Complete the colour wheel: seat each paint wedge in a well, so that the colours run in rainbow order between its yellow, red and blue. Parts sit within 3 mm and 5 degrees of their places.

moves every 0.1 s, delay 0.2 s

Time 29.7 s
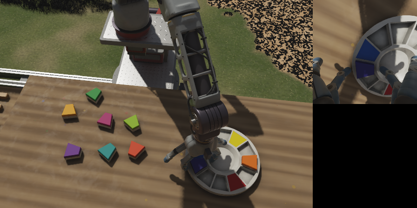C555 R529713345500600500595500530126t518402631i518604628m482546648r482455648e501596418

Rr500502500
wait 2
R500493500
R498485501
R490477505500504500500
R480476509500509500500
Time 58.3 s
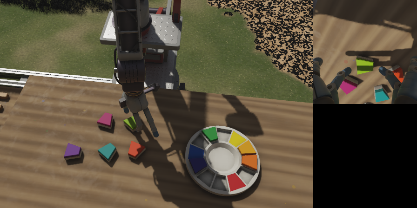C555 R478711384500600500551500414126t518402631i518604628m482543647r482457647e474570437

R500507500
R500506500
hold
hold
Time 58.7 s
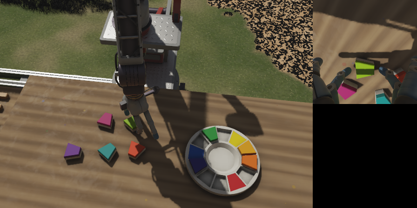C555 R478715384500600500551500414126t518402631i518604628m482543647r482457647e474572434

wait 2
Rm500491499r500509499
Rm500487500r500513500
Rm500488500r500512500
Rm500489500r500511500
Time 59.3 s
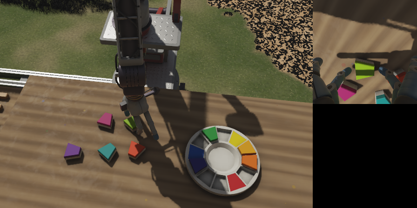C555 R478716384500600500551500414126t518402631i518604628m482541647r482459647e474572433

Rm500492500r500508500
Rm500490499r500510499
Rm500488499r500513498
Rm500487498r500514497
Rm500485496r500515496
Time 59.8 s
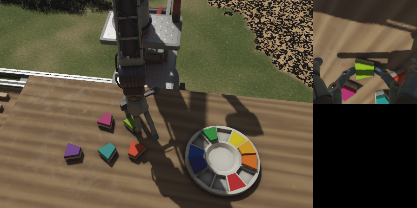C555 R478715384500600500551500414126t518402631i518604628m482530648r482471648e474572433

Rm500485496
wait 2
R500492500
R502483500500501500500
R508474499500502500500
R517472497500504500500
R530474494500508500500
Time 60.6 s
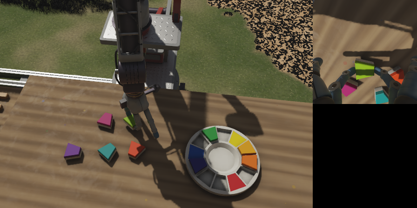C555 R479711384500600500551500414126t518402631i518604628m482529648r482471647e474571436

R540480492500511500500
R546487491501512500500
R548491491500512500500
R549494490500512500500
